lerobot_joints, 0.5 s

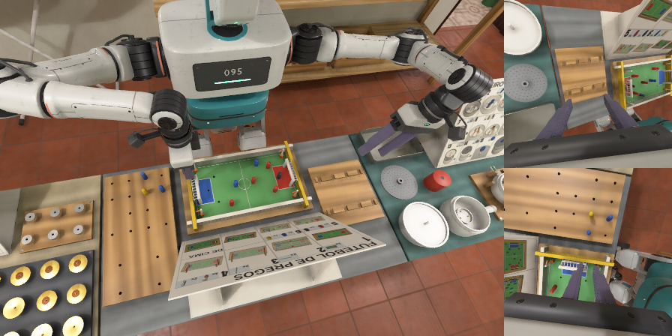R joints 123 46 -104 128 -66 84 -12, 323 -160 83, 0 1 -100, -100 0 0, 24. L joints 99 78 -74 100 115 -105 30, 391 363 139, 0 -34 -94, 0 -94 34, 76. Torso joints 254. Base. Camera 672 -116 747, -43 18 -89, 23 97 8
{"right_j1.pos": 123.1, "right_j2.pos": 46.3, "right_j3.pos": -103.5, "right_j4.pos": 128.4, "right_j5.pos": -65.6, "right_j6.pos": 84.5, "right_j7.pos": -11.7, "right_grip.pos": 19, "left_j1.pos": 99.0, "left_j2.pos": 78.1, "left_j3.pos": -73.8, "left_j4.pos": 99.7, "left_j5.pos": 115.2, "left_j6.pos": -105.1, "left_j7.pos": 29.8, "left_grip.pos": 60, "t1.pos": 254.2, "forward.pos": 0.0, "left.pos": 0.0, "turn_left.pos": 0.0}

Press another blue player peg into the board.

{"right_j1.pos": 126.5, "right_j2.pos": 71.2, "right_j3.pos": -105.2, "right_j4.pos": 136.6, "right_j5.pos": -68.0, "right_j6.pos": 95.0, "right_j7.pos": -25.2, "right_grip.pos": 22, "left_j1.pos": 98.8, "left_j2.pos": 78.1, "left_j3.pos": -73.9, "left_j4.pos": 99.9, "left_j5.pos": 115.1, "left_j6.pos": -104.9, "left_j7.pos": 29.8, "left_grip.pos": 60, "t1.pos": 255.7, "forward.pos": 0.0, "left.pos": 0.0, "turn_left.pos": 0.0}
